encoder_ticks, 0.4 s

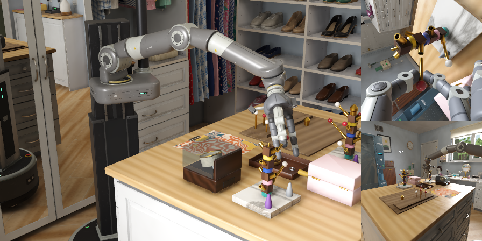R joints -38 65 -3 44 -67 57 -96, 873 382 194, 74 -23 -63, -48 46 -74, 3, tips 0 -16 175, 30 106 171, 0 11 178, -30 99 175. Torso joints 851. Base. Camera 2210 -429 823, -89 30 -34, 33 95 -2
1621,2793,2010,2549,1288,2696,961,3,0,-16,175,30,106,171,0,11,178,-30,99,175,851,0,0,2048

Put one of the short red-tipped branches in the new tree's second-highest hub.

1625,2790,2007,2563,1285,2680,976,0,0,-11,173,30,108,170,0,1,173,-30,99,175,851,0,0,2048
